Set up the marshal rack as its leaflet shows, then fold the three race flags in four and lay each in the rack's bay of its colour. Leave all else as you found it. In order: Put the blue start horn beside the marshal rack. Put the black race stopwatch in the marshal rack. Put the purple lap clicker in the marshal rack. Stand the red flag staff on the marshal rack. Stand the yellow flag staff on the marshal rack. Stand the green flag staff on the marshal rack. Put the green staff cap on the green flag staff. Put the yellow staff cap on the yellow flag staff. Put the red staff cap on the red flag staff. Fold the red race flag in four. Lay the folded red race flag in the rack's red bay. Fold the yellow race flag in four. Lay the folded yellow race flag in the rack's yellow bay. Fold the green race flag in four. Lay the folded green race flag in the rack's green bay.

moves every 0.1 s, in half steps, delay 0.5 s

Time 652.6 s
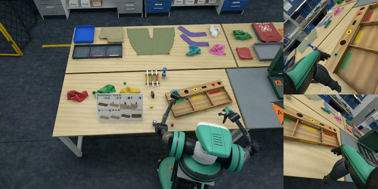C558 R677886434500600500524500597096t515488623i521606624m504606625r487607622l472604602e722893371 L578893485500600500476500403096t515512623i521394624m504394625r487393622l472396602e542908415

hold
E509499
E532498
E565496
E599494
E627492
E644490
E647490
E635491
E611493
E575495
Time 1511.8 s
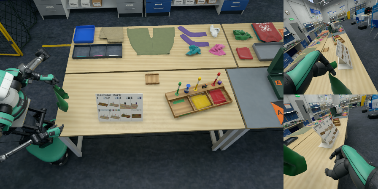C558 R329877409497567574600500505021t515521624i515572625m506544574r490540566l479539560e239835322 L329823468535591476411524462000t508437616i521474613m506448569r490457556l478458551e284816549

hold
hold
hold
hold
hold
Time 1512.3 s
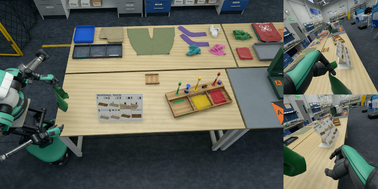C558 R329877409497567574600500505021t515521624i515572625m506544574r490540566l479539560e239835322 L329823468535591476411524462000t508437616i521474613m506448569r490457556l478458551e284816549

hold
hold
hold
hold
hold
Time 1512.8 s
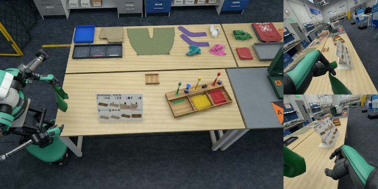C558 R329877409497567574600500505021t515521624i515572625m506544574r490540566l479539560e239835322 L329823468535591476411524462000t508437616i522474613m506448569r490457556l478458551e284816549

hold
hold
hold
hold
L502494500500514498500e487502516
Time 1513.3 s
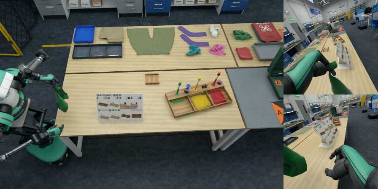C558 R329877409497567574600500505021t515521624i515572625m506544574r490540566l479539560e239835322 L329823468535591476411524462000t508437616i522474613m506448569r490457556l478458551e284816549

L502488500500526496500
L502484504500532494500
L502484504502532494500
L504484502502532494500
L504484500500532494500
L504486502500532496500
L502486504500532496500
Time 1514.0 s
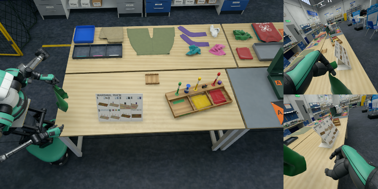C558 R329877409497567574600500505021t515521624i515572625m506544574r490540566l479539560e239835322 L329822467534590474408525469000t508437616i522474613m506448569r490457556l478458551e282817552

L502484502500532494500
L504484502500532494500
L504484500500532494500
L506484502500532496500
L504484502500532496500
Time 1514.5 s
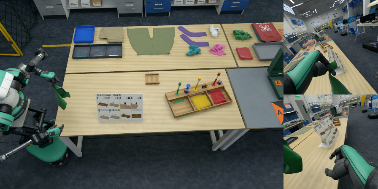C558 R329877409497567574600500505021t515521624i515572625m506544574r490540566l479539560e239835322 L330818468529589466405530496000t508437616i522475613m506448569r490457556l478458551e277822558

L504484502500532494500
L504484500500532494500
L504484500500532494500e502508500
L504484500500532496500e504504498
L504486502502532496500
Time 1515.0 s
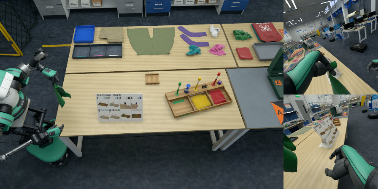C558 R329877409497567574600500505021t515521624i515572625m506544574r490540566l479539560e239835322 L330814468523589460409534523000t508437616i522475612m506448569r490457556l478458551e274827562

L504482500502532494500
L504484500500532494500
L504484498500532496500
L506486500500532496500
L506484500500532494500
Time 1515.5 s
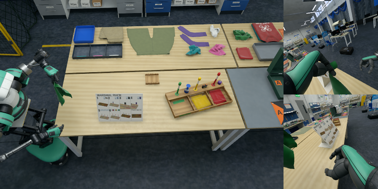C558 R329877409496567574600500505021t515521624i515572625m506544574r490540566l479539560e239836322 L331810468515588455421538548000t508437616i522475612m506448569r490457556l478458551e275829562

L504486500500532496500
L502486500502532496500
L502486500502530496500
L502490500500520496500
hold
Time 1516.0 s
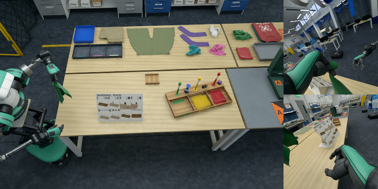C558 R329877409497567574600500505021t515521624i515572625m506544574r490540566l479539560e239836322 L332806468505588453439540568000t508437616i522475612m506448569r490457556l478458551e279831558

L500500500
hold
hold
hold
Li501506495
